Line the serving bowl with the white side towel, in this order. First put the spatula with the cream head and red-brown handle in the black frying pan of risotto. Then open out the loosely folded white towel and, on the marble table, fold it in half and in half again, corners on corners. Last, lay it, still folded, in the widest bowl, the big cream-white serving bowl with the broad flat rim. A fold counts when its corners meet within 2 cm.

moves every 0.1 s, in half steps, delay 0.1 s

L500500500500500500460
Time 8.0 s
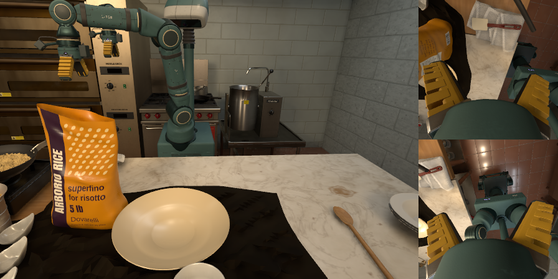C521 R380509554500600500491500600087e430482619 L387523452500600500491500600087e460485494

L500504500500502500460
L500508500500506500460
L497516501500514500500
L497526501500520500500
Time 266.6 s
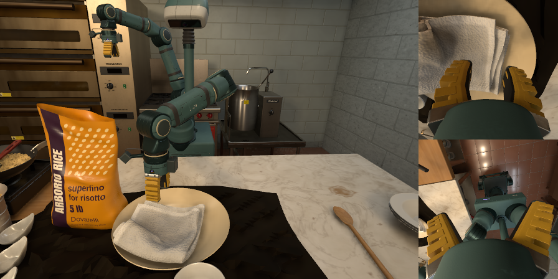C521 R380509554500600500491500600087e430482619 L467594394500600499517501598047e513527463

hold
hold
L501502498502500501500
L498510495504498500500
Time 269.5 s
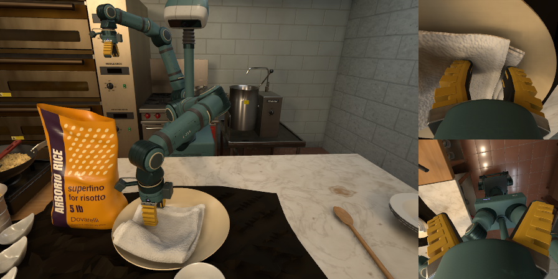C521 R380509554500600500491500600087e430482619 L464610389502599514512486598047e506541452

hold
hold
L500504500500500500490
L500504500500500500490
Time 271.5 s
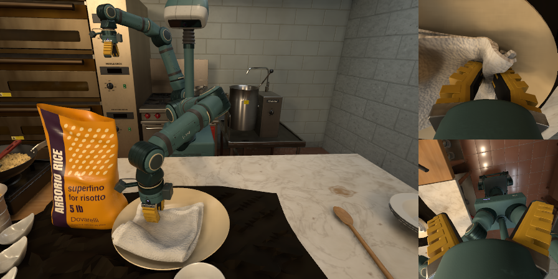C521 R380509554500600500491500600087e430482619 L464610389502599514512486598011e506541452

L499500502
L500492504
L502484507
L502478507
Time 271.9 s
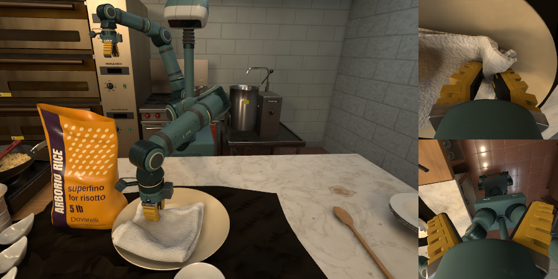C521 R380509554500600500491500600087e430482619 L464608390502599514512486598011e507540453

L502478505
L501484503
L501492503
hold
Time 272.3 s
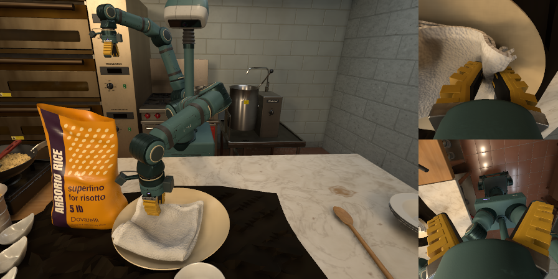C521 R380509554500600500491500600087e430482619 L465605390502599514512486598011e507538454

L500498500
hold
hold
hold
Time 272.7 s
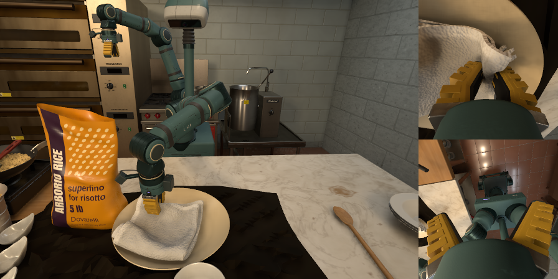C521 R380509554500600500491500600087e430482619 L465605391502599514512486598011e507538454

hold
hold
hold
L502500505500502500500
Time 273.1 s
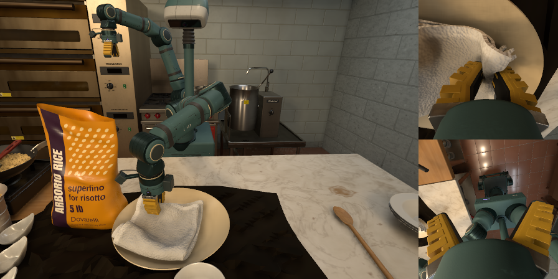C521 R380509554500600500491500600087e430482619 L465605390502599514512486598011e507538454

L505500510500504500500
L509498516500508500500
L510496523500510500500
L513496527500512500500
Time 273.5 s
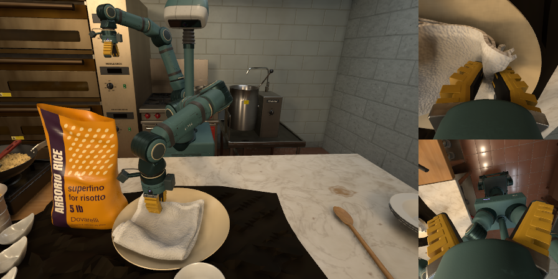C521 R380509554500600500491500600087e430482619 L466604394503599514517486597011e510536456

L512496524500512500500
L510498519502508501500
L506498513502506501500
hold
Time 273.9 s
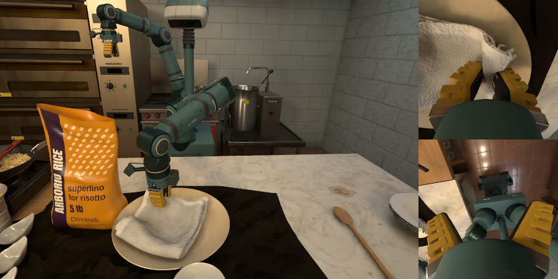C521 R380509554500600500491500600087e430482619 L469604398503599514524486596011e512533459

hold
L500500500
hold
hold
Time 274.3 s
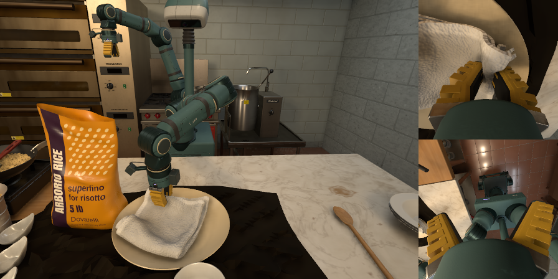C521 R380509554500600500491500600087e430482619 L469604398503599514524486596011e512533459

hold
L500500496
L498502493
L498504489
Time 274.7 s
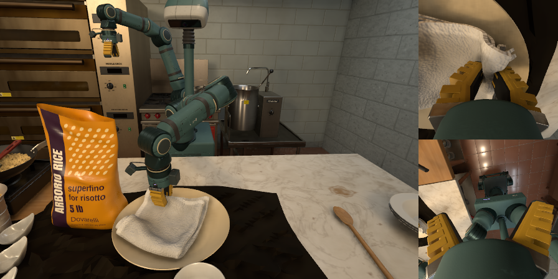C521 R380509554500600500491500600087e430482619 L469604398503599514524485596011e512534459

L498504484
L498502484
L498502489498500499511
L497500490
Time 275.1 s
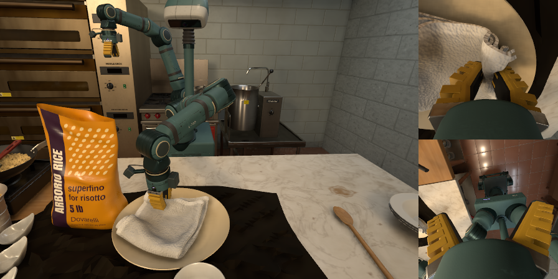C521 R380509554500600500491500600087e430482619 L468605395503599514524485596011e511536457

L498500493
L500500496
hold
hold
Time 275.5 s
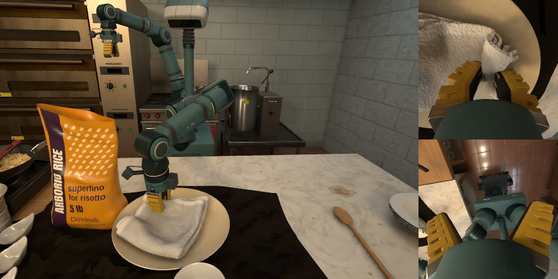C521 R380509554500600500491500600087e430482619 L468605394504599514524486596020e510536456

hold
hold
hold
hold
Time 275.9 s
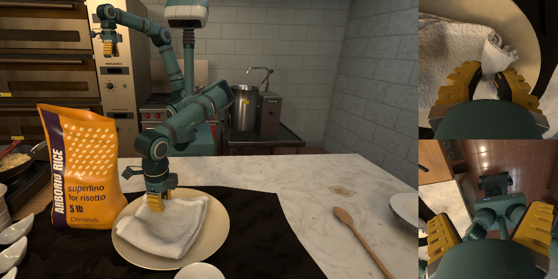C521 R380509554500600500491500600087e430482619 L468605394504599514524486596020e510536456

L500490500500500500506
L500482500
L500486500
hold
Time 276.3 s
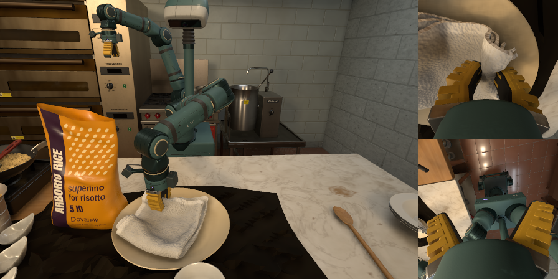C521 R380509554500600500491500600087e430482619 L468602394504599513524486596020e510535457

hold
hold
hold
hold
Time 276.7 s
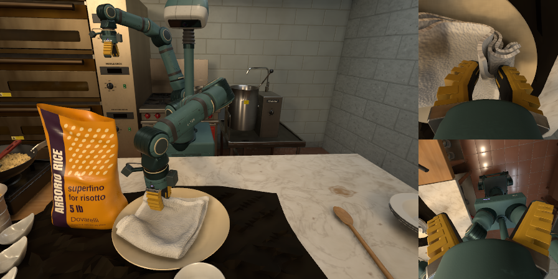C521 R380509554500600500491500600087e430482619 L468602394504599514524486596028e510535457

hold
hold
hold
L500502500500500500490
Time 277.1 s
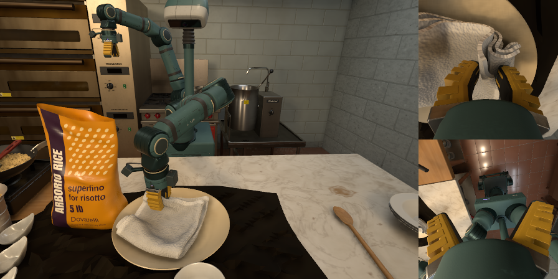C521 R380509554500600500491500600087e430482619 L468602394504599514524486596028e510535457

L500504500500500500490
L500504500500500500490
hold
L500500500500500500490
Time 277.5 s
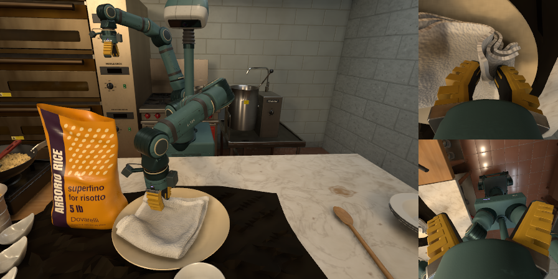C521 R380509554500600500491500600087e430482619 L468603394504599514524486596019e510535457

L500498500500500500490
L500500500500500500490
L500500500
hold
